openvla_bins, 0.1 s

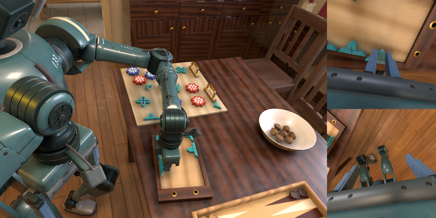R -168 147 428, -8 73 68, -42 60 -68, 110. L 10 184 761, -8 73 68, 12 69 -72, 20. Base. Camera 701, 8 -73 -68

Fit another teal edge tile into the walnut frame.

128 128 128 128 128 128 255 128 128 129 128 128 128 31 128 128 128
